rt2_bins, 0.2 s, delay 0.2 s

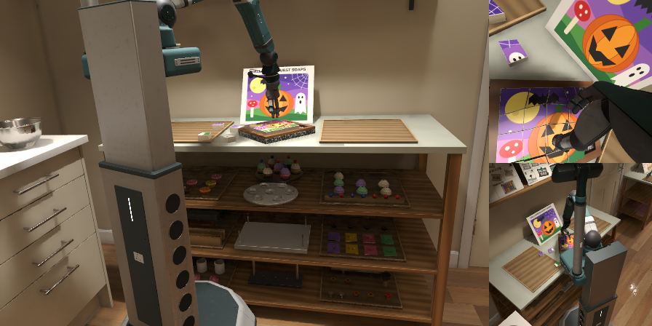R 576 -92 95, -40 -25 -88, 84 28 -47, 54, tips 15 13 124, 21 81 125, 4 82 125. Base. Camera -831 -954 402, 77 56 -31, 57 -82 -6

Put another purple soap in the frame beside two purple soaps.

0 125 160 128 130 146 208 114 128 128 128 128 128 128 128 128 128 128 128 128
